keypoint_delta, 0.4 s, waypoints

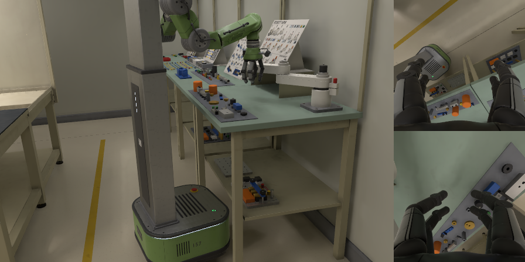R 253 279 1636, 1 100 0, -66 0 -75, 43, tips 19 -30 147, 18 30 147, -18 29 147, -18 -29 147. L -336 207 2146, 0 100 0, 33 0 94, 126, tips 18 74 147, 18 -74 147, -18 -74 147, -18 74 147. Base. Camera 1196, -1 30 95, 100 4 0

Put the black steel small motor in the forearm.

R390555504501500505495499498t500501500i500498499m500499500r500501499 L500500500 B500500500
